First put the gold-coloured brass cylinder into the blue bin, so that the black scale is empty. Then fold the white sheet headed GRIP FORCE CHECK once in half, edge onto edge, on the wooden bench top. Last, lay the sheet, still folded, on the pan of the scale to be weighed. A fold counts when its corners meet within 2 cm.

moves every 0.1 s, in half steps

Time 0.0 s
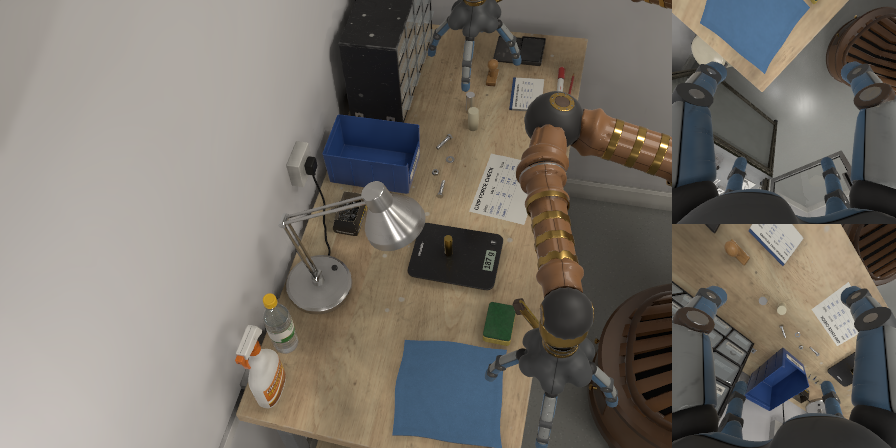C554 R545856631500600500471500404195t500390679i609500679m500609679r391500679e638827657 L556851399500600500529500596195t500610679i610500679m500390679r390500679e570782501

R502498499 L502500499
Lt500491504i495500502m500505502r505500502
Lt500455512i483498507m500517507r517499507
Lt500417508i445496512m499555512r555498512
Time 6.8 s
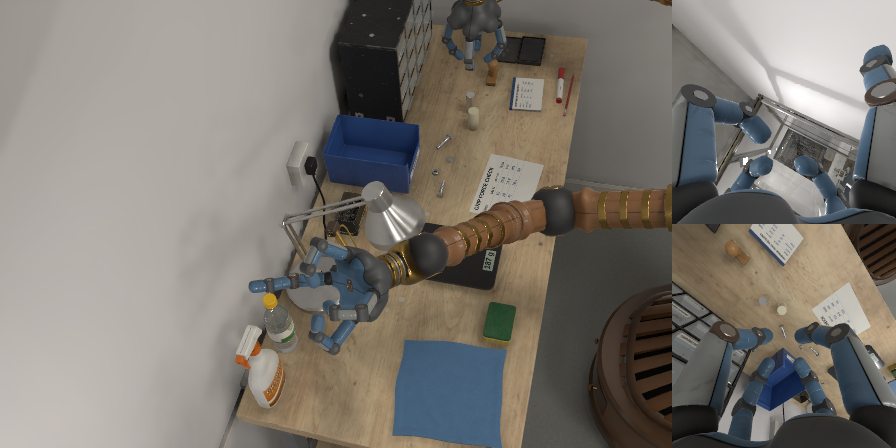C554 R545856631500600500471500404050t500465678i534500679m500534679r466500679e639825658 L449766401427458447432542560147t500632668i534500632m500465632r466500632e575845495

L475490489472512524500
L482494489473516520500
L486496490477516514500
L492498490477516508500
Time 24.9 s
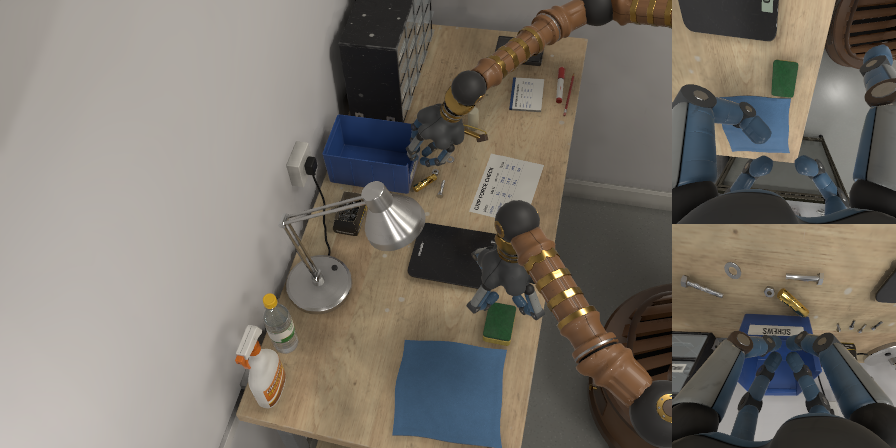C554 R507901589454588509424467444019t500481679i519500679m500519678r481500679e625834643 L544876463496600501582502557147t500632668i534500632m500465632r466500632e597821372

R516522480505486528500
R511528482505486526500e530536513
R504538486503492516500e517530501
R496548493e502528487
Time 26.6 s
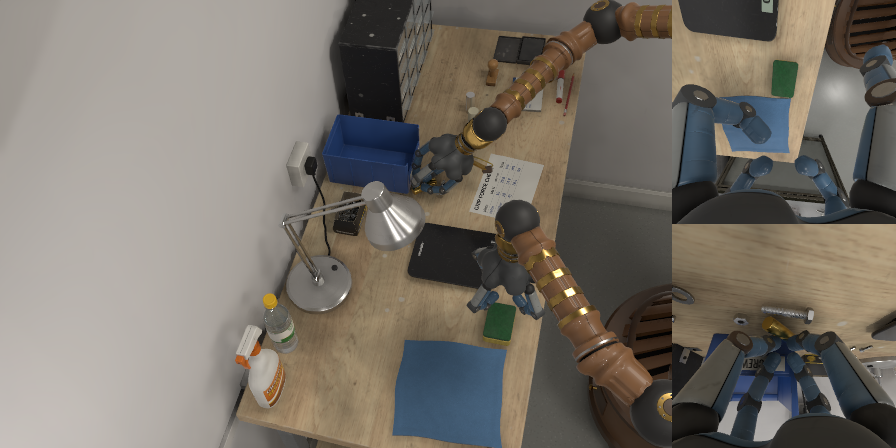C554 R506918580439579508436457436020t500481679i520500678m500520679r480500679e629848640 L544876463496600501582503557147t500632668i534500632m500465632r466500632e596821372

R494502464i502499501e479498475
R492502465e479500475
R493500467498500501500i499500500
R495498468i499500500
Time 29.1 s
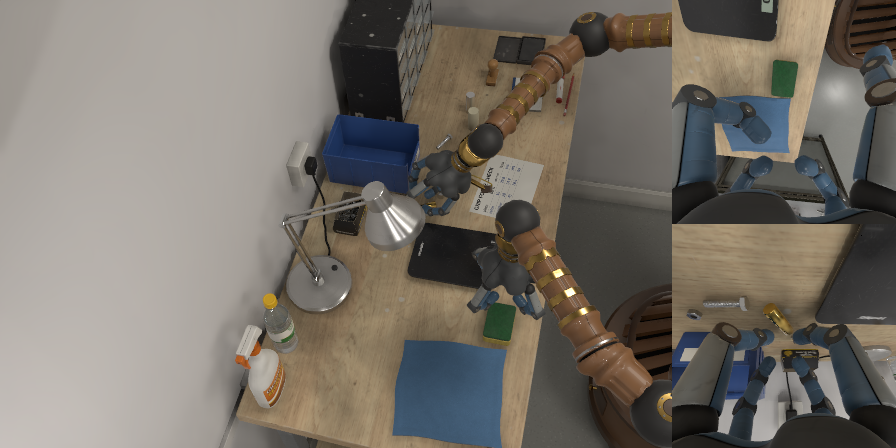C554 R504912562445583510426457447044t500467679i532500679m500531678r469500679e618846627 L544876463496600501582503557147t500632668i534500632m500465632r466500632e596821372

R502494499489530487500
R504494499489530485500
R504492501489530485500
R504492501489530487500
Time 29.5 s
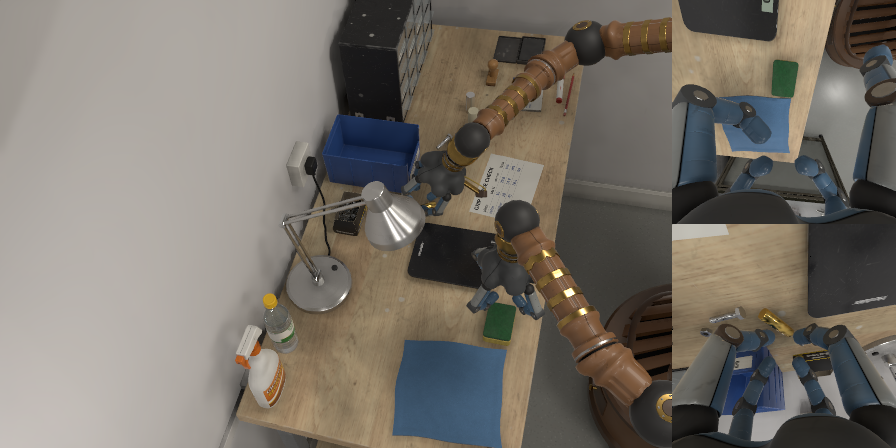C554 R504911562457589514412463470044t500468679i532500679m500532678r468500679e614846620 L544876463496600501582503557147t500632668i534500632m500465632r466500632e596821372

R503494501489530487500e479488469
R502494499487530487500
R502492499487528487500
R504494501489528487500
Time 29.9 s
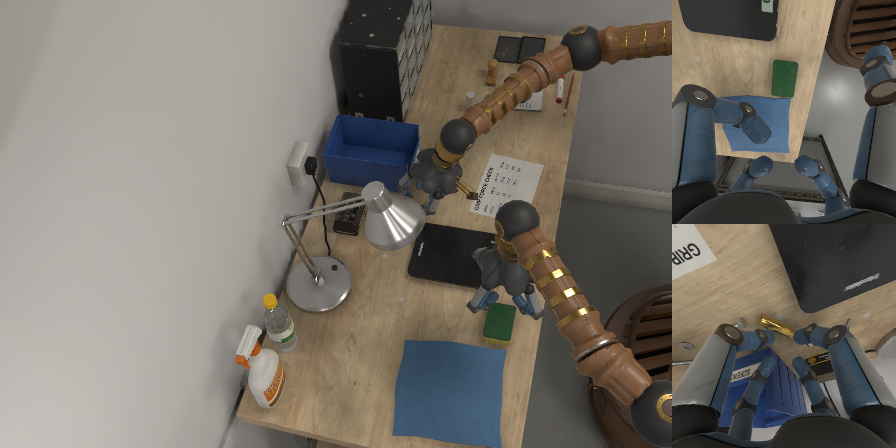C554 R505910562468594514405469491044t500468679i532500679m500532678r468500679e611845615 L544876463496600501582503557147t500632668i534500632m500465632r466500632e596821372

R504494501489530487500
R504494501489530487500
R504496501489528487500
R505496502489528487500
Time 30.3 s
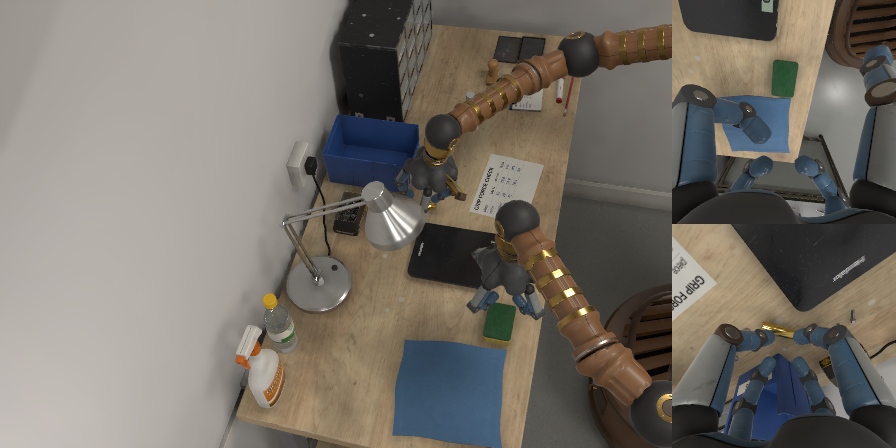C554 R506910562483598511404481518044t500468679i532500679m500532678r468500679e608844609 L544876463496600501582503557147t500632668i534500632m500465632r466500632e596821372

R504494501489530487500
R504494501487530487500
R503494501487528487500
R503494503489528487500e484480472
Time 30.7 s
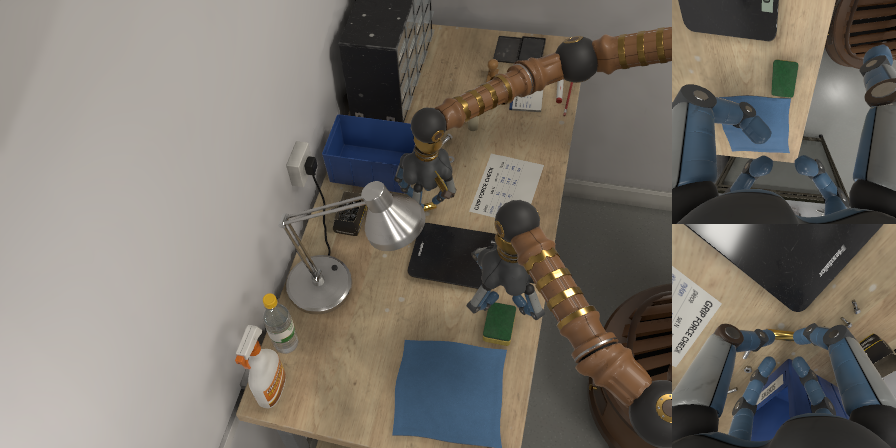C554 R506909561495600504409494541044t500468679i532500679m500532678r468500679e605842604 L544876463496600501582503557147t500632668i534500632m500465632r466500632e596821372

R504494501492524490500
R505496502496512495500
hold
hold
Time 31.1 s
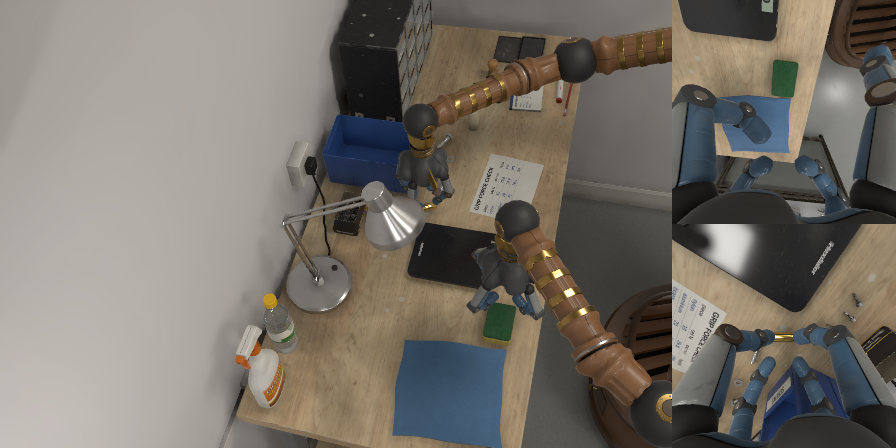C554 R507908561500600500414500551044t500468679i532500679m500532678r468500679e604840602 L544876463496600501582503557147t500632668i534500632m500465632r466500632e596821372

hold
R500518506
R497538510
R498542507
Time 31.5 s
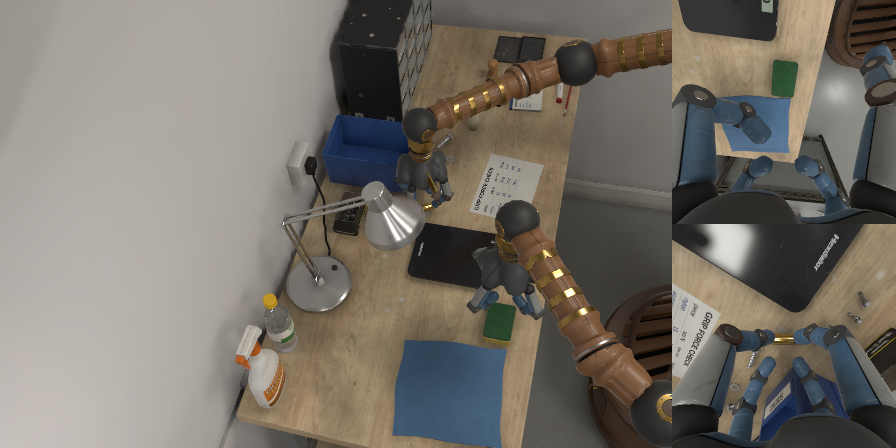C554 R506914562500600500414500551044t500468679i532500679m500532678r468500679e604842600 L544876463496600501582503557147t500632668i534500632m500465632r466500632e596821372

R500536506
R501532504
R503526501
R503520503
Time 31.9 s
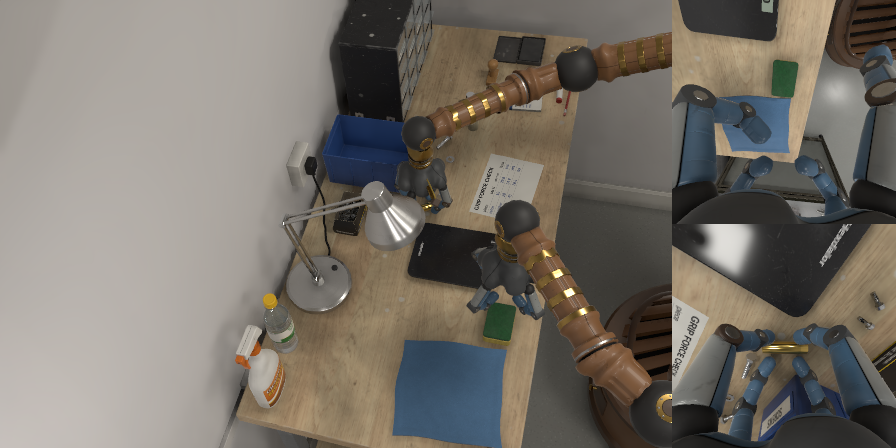C554 R506921563500600500414500551044t500468679i532500679m500532678r468500679e604844598 L544876463496600501582503557147t500632668i534500632m500465632r466500632e596821372

R503518501
R503510501
R503502501
hold
hold
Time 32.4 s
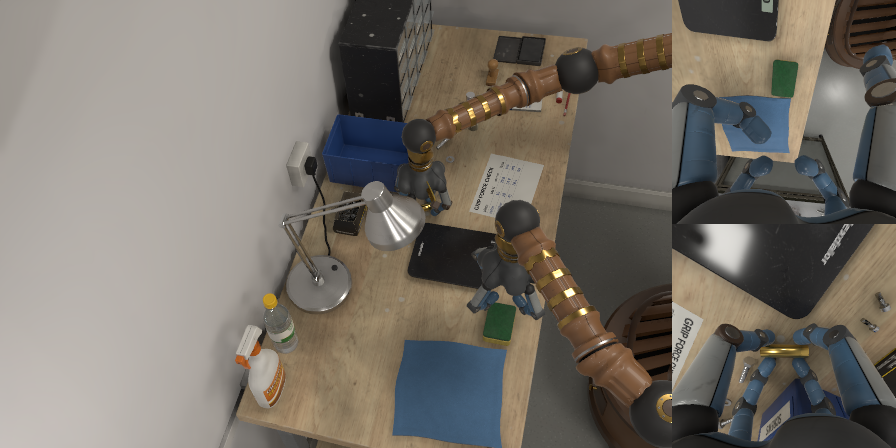C554 R505923563500600500414500551044t500469679i532500679m500532678r468500679e605845597 L544876463496600501582503557147t500632668i534500632m500465632r466500632e596821372

Rt500506499i494500499m500496500r504500500
Rt500506500i494500500
Rt500505500m500496500r505500500
Rt500505500i495500500m500496500r505500500
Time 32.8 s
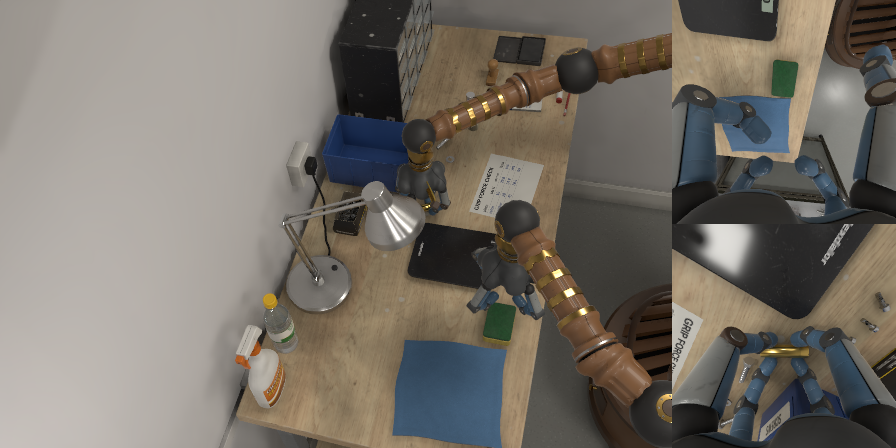C554 R505923563500600500414500551035t500474679i526500679m500529679r472500679e605845597 L544876463496600501582503557147t500632668i534500632m500465632r466500632e596821372

Rt500505500i495500500m500501500r505500500
Rt500500499i494500500m500501500r500501500
Rt500504498i496500498m500495498r505500498
Rt500510495i487500493m500483493r515499493
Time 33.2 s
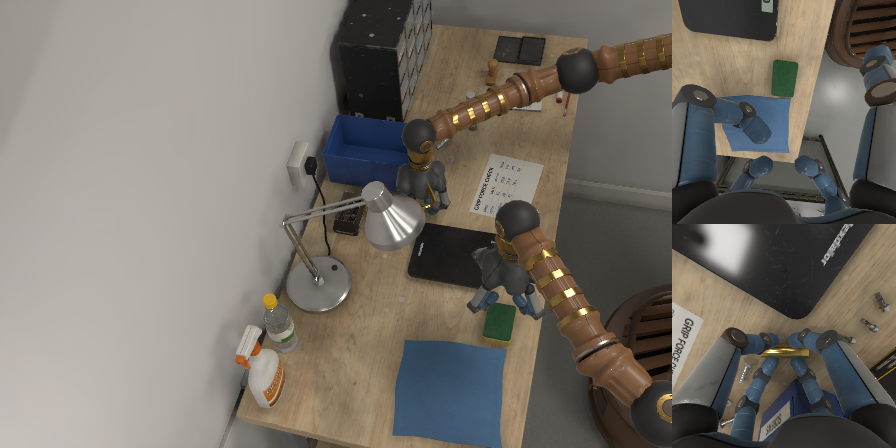C554 R505923563500600500414500551034t500476679i523499679m500529679r473501679e604845597 L544876463496600501582503557147t500632668i534500632m500465632r466500632e596821372

Rt500517491i479501487m500475487r525499486
Rt500518490i477502485m501475486r527498484
Rt500516491i479504487m504480488r525496485
Ri481506489m506482490r522492487
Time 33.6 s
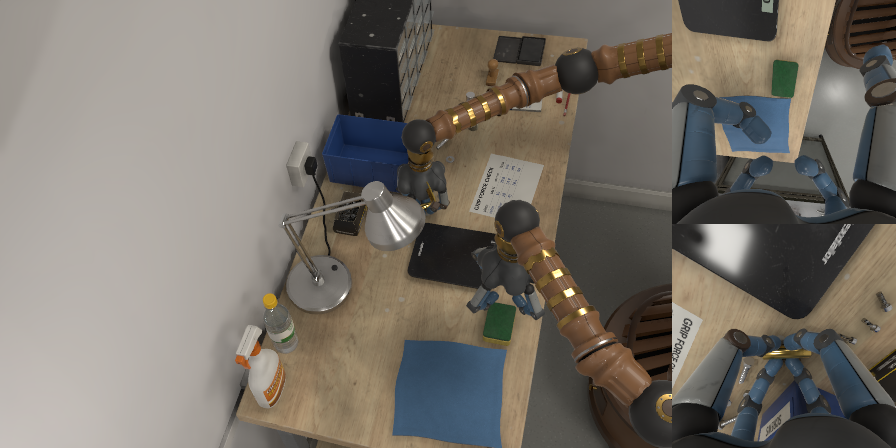C554 R505923563500600500414500551021t500480677i517496676m496521676r478505677e605845597 L544876463496600501582503557147t500632668i534500632m500465632r466500632e596821372

Ri482508490r522490487
Ri483509490m507482490r522489487
hold
Ri482510490r522488487
Rm508482491r523487487
R504496501i483511489r523486486
hold
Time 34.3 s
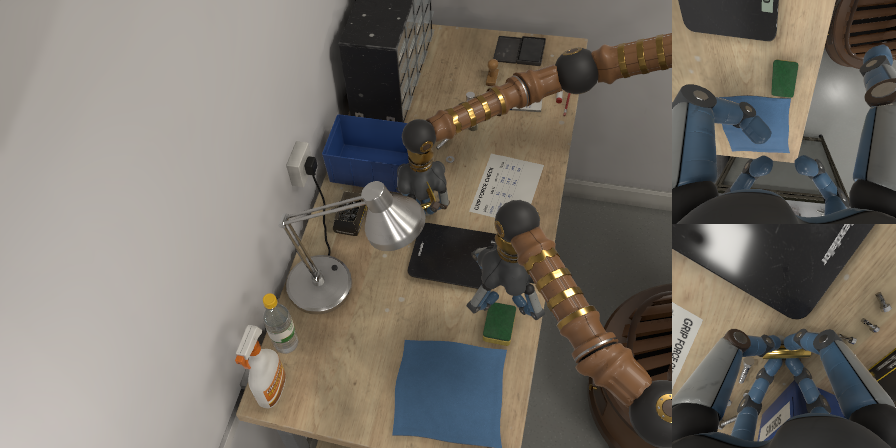C554 R505923563500600500414500551021t500480677i518496676m496521676r478504677e605845597 L544876463496600501582503557147t500632668i534500632m500465632r466500632e596821372

Rt499515491i483512489m509482490r523485486
hold
Ri483513490m510482490r523483486
R504494501
R507478502t499515491i483514489m511483489
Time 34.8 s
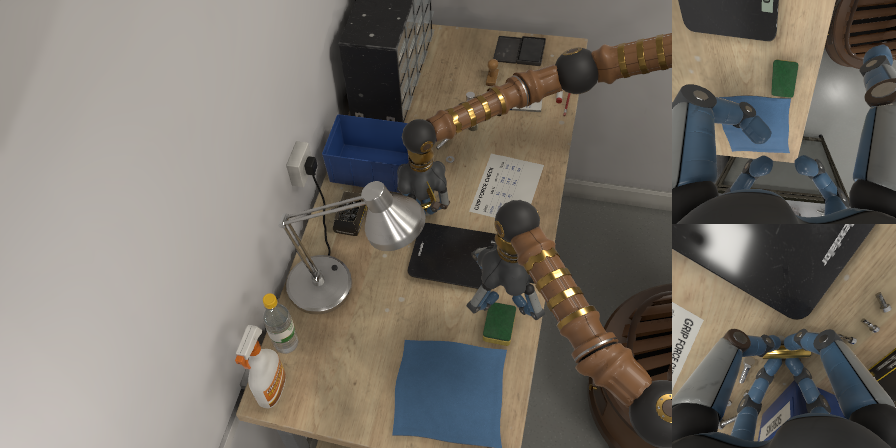C554 R505923563500600500414500551021t500480677i518496676m496521676r478504677e605845598 L544876463496600501582503557147t500632668i534500632m500465632r466500632e596821372

R509460501
R511450501t499515491i483515489m512483489r523483485e496480512
R511450502t499515491i483516489m512483490e493478511
R509454501t499515491m513483490e493480504
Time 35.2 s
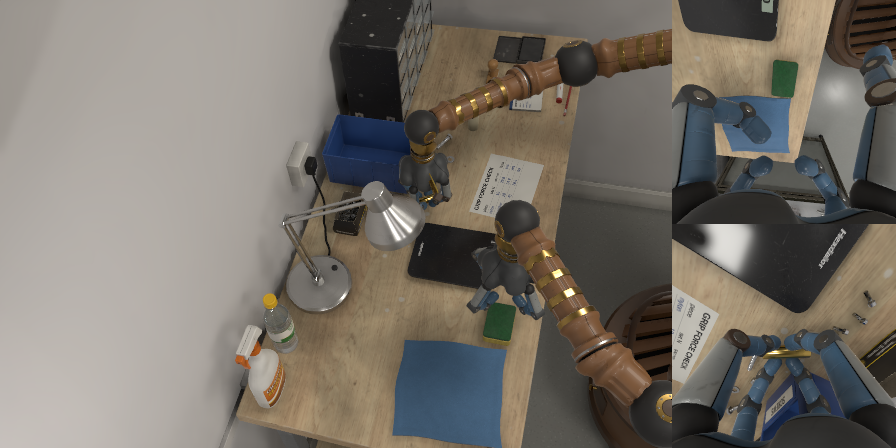C554 R507914563499600501414499551022t500480677i518497676m496521676r478504677e605843602 L544876463496600501582502557147t500632668i534500632m500465632r466500632e596821372

R508464499t499515491i483516489
R504480501t499515491
Rt498515491m514482490
Rt498515491
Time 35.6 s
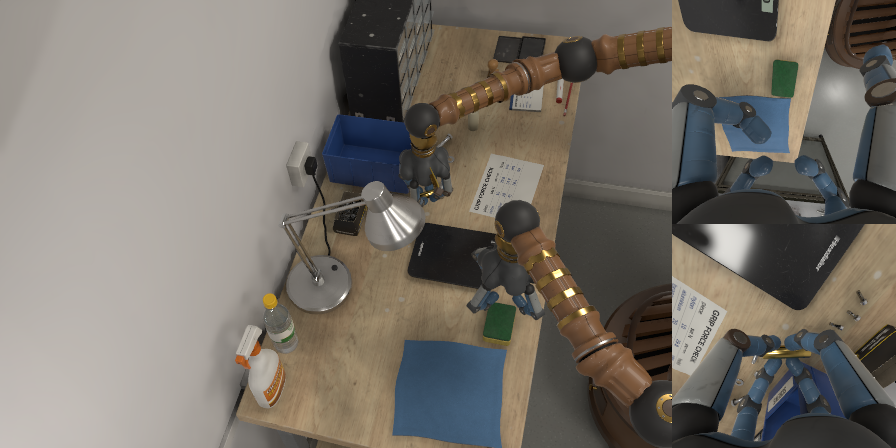C554 R508910563500600500414500551022t500480677i518497676m496521676r478504677e605841603 L544876463496600501582503557147t500632668i534500632m500465632r466500632e596821372

Rt498515491
R506492504500498500500t498515491m515482489
R508478512503486503500t498515491
R513464519507472508500t498515491i482516489
